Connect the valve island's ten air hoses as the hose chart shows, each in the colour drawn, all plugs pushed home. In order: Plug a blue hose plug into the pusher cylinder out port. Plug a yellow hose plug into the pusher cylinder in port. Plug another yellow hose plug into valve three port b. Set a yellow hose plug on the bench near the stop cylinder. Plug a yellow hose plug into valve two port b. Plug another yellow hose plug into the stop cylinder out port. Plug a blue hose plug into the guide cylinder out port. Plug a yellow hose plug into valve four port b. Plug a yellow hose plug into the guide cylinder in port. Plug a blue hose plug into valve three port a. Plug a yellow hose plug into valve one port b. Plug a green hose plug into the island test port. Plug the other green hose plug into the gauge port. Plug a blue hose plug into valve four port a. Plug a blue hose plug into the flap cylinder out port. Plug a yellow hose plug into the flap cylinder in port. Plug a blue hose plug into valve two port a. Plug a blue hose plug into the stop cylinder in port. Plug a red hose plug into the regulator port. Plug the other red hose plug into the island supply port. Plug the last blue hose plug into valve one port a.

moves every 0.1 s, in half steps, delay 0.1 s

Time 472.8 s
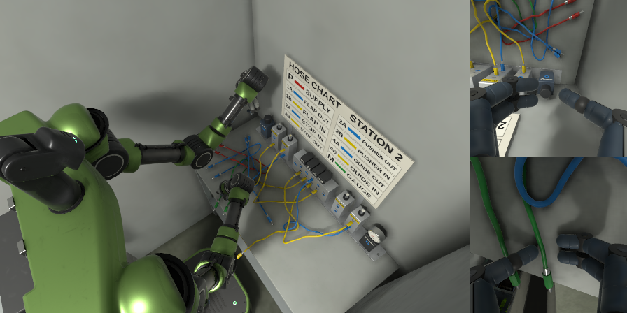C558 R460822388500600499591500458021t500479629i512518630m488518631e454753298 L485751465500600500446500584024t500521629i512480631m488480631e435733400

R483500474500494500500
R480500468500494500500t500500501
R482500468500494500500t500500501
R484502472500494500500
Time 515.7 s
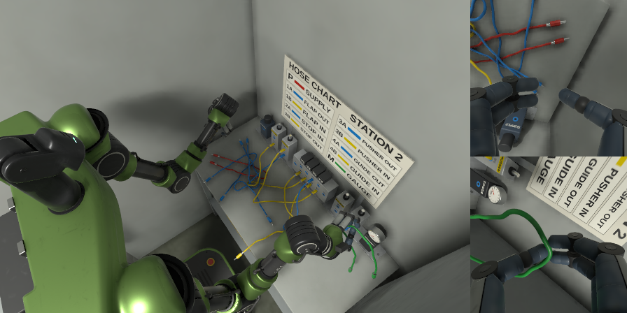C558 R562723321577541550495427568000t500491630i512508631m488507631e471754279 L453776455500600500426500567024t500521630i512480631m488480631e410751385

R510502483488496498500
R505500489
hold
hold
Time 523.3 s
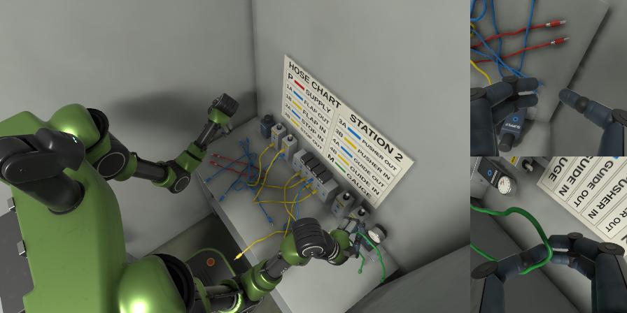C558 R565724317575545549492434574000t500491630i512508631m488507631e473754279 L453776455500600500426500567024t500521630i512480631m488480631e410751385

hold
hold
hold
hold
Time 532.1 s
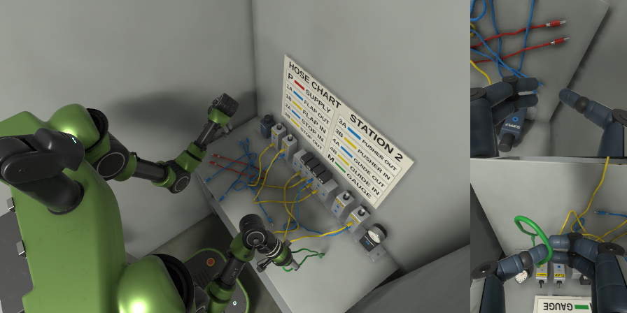C558 R512763311524596516436504577000t500492630i512508630m488508632e441758260 L453776455500600500426500567024t500521629i512480631m488480631e410751385

R481550496493498511500
R485552496494500513500
R488550498492500513500
R490550497492500513500
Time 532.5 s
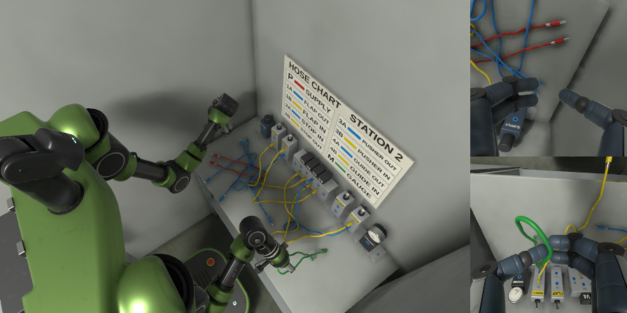C558 R509772311517598511435503576000t500492630i512508630m488508632e439758258 L453776455500600500426500567024t500521630i512480631m488480631e410751385

R490550497492500513500
R490550497492500513500
R492544497492500513500
R496538499493500511500
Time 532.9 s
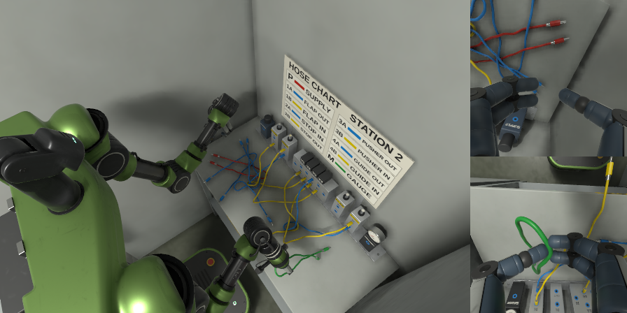C558 R507782310509599506435501576000t500492630i512508630m488508632e439758258 L453776455500600500426500567024t500521630i512480631m488480631e410751385

R498528498495500507500
R498520498497500504500
hold
hold
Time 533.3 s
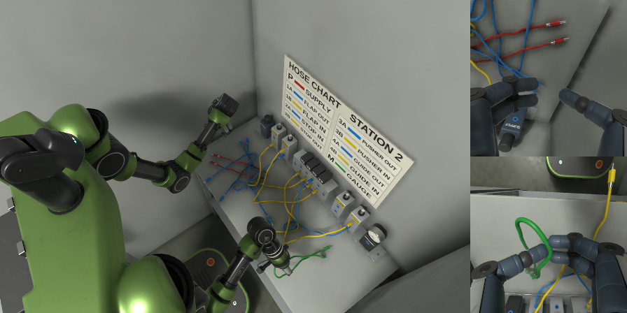C558 R506788310503600502435501576000t500492630i512508630m488508632e440758259 L453776455500600500426500567024t500521630i512480631m488480631e410751385

R500500498
hold
hold
hold
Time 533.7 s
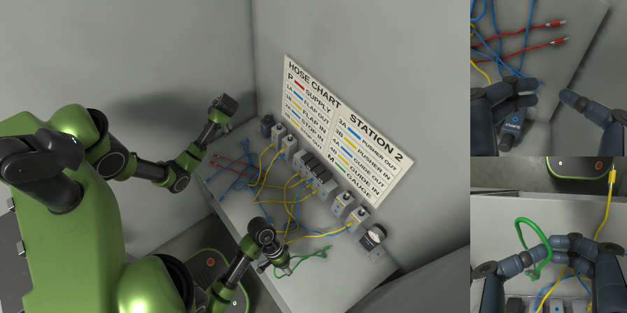C558 R506788310503600502435500576000t500492630i512508630m488508632e440758259 L453776455500600500426500567024t500521630i512480631m488480631e410751385

hold
R500498500
hold
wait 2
R498506500500502500500
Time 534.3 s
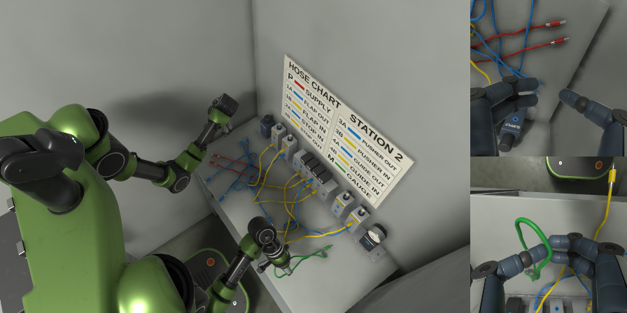C558 R506788310503600502435500576000t500492630i512508630m488508632e440758259 L453776455500600500426500567024t500521630i512480631m488480631e410751385

R498514500500506500500
R498526502500510502500
R498534502500512502500
R500538502500514502500
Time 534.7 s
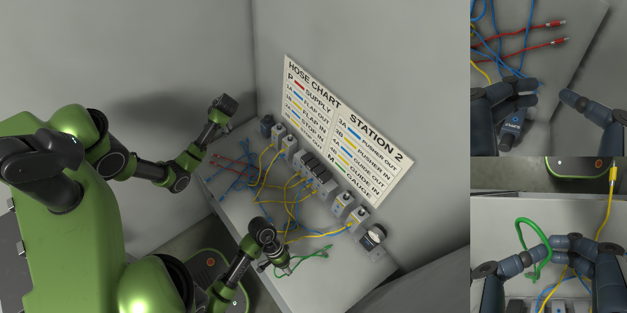C558 R506791311502600502437500578000t500492630i512508630m488508632e440758259 L453776455500600500426500567024t500521629i512480631m488480631e410751385

R500540504500516500500
R500540502500516500500
R500540502500514500500
R500538502500514502500
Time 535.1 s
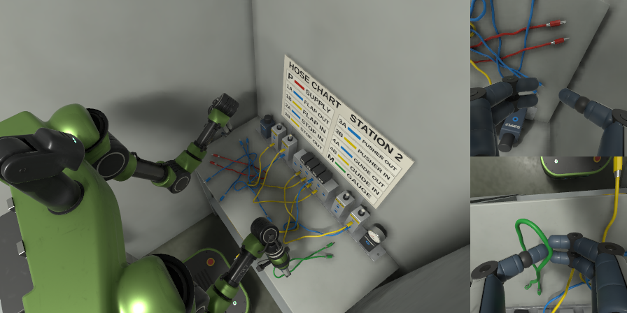C558 R507798311502600501445500583000t500492630i512508630m488508632e441758260 L453776455500600500426500567024t500521630i512480631m488480631e410751385

R500538504500514502500
R501538506498514502500
R499540506498514500500
R499540506500514500500
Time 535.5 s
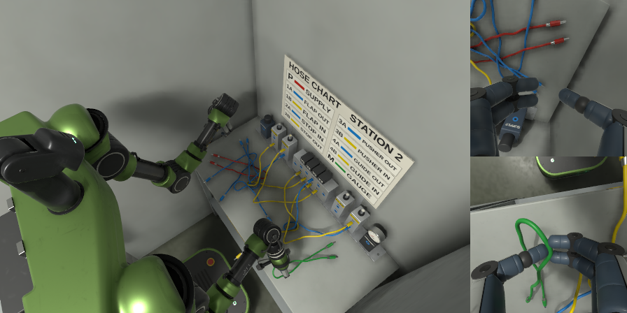C558 R507805312501600501452500588000t500492630i512508630m488508632e442758262 L453776455500600500426500567024t500521630i512480631m488480631e410751385

R499540506500512500500
R503540506500512500500
R502540504500510500500
R502534502500508500500
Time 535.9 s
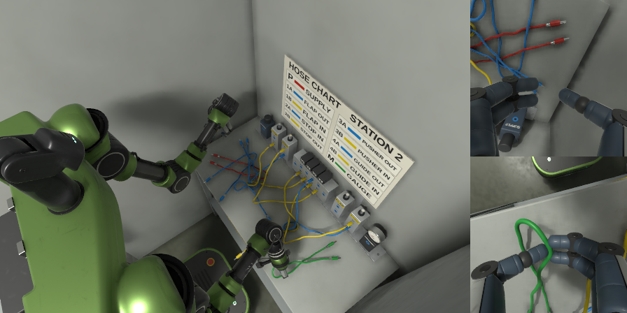C558 R507813314500600500460500592000t500492630i512508630m488508632e444759264 L453776455500600500426500567024t500521630i512480631m488480631e410751385

R500528500500506500500
R500522500502504500500
R500516500502504500500
R500508498
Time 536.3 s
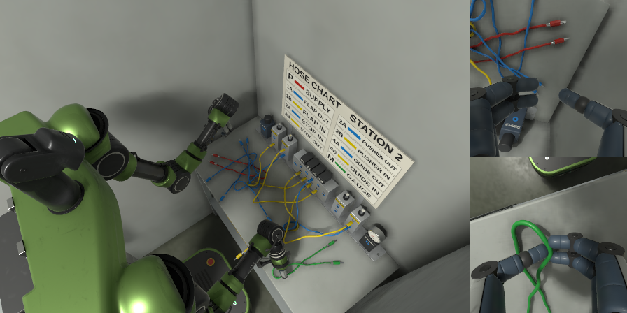C558 R507819314500600500464500593000t500492630i512508630m488508632e445759265 L453776455500600500426500567024t500521629i512480631m488480631e410751385

hold
hold
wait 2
Rt500503496i500498498m500498497
Rt500495499i500506500m500506499
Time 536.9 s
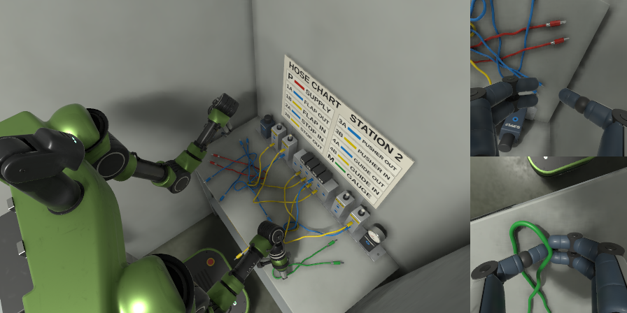C558 R507820314500600500465500594000t500491630i512508630m488508631e445759265 L453776455500600500426500567024t500521630i512480631m488480631e410751385

Rt500489500i500511500m500511499
Rt500488501i500511501m500512500
Rt500492501
Rm500503500
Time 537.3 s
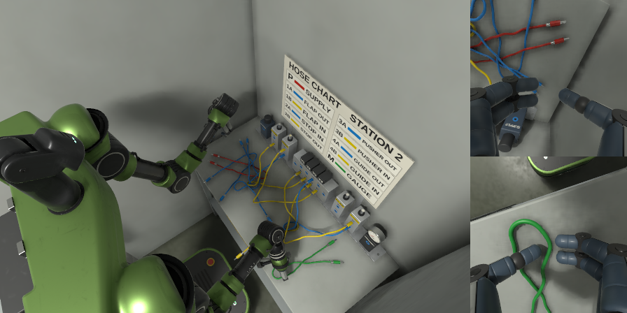C558 R507820314500600500465500594019t500481630i512517630m488518630e445759265 L453776455500600500426500567024t500521629i512480631m488480631e410751385

Ri500501500
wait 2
R500484500
R502464500501500496500
R520444501505504491500
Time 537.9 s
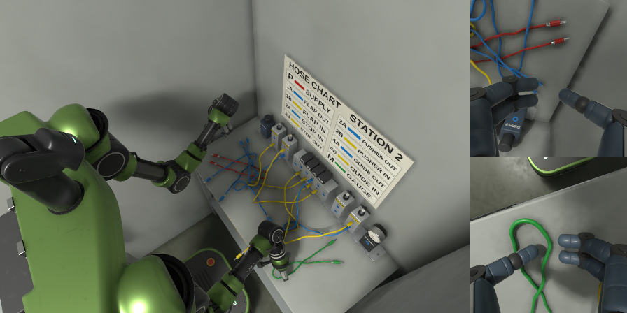C558 R508818314500600500465500594023t500480630i512519631m488519630e445759265 L453776455500600500426500567024t500521630i512480631m488480631e410751385

R542434501508510487500m500501500
R570438497512520486500
R586450493511526489500t500499500i500501500
R597464490511530491500
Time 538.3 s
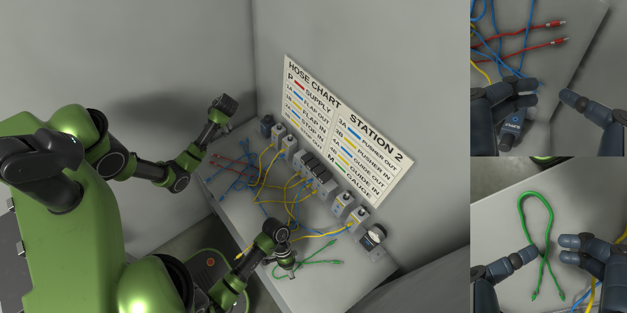C558 R517808315508600506472497596023t500480630i512519631m488520630e446759266 L453776455500600500426500567024t500521630i512480631m488480631e410751385

R599472490509530491500
R602476493509530491500
R600476498509528493500
R603476505509526495500
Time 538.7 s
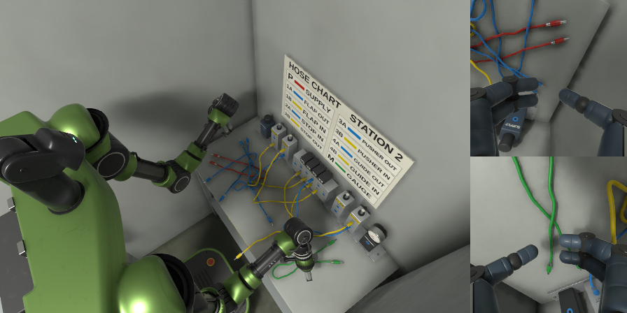C558 R535803313515598510490492599024t500479630i512520631m488520631e455758273 L453776455500600500426500567024t500521630i512480631m488480631e410751385

R602476509507524495500
R590480513506520497500
R574486511504516498500
R554490509504512500500
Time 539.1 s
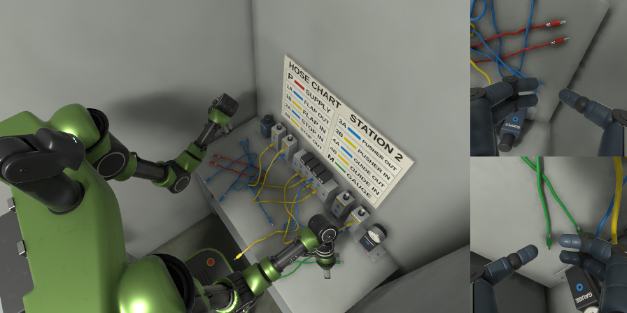C558 R553799315518598512504487599024t500479630i512520631m488520631e469754280 L453776455500600500426500567024t500521629i512480631m488480631e410751385

R537494505502510500500
R519496504
hold
hold
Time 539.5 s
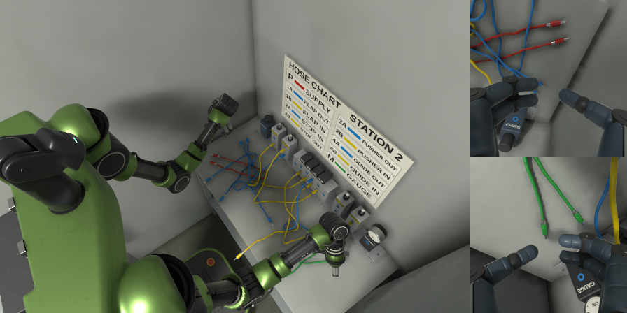C558 R560798316518598512510486599024t500479630i512520631m488520631e477752284 L453776455500600500426500567024t500521629i512480631m488480631e410751385

hold
R500502498 L498504498
R500516498e502516502 L498518498e502516502
R498536498e502534502 L498536498e502534502
R498550498e502548500 L500548498e502548502
R498552500e502550500 L500552500e502550502
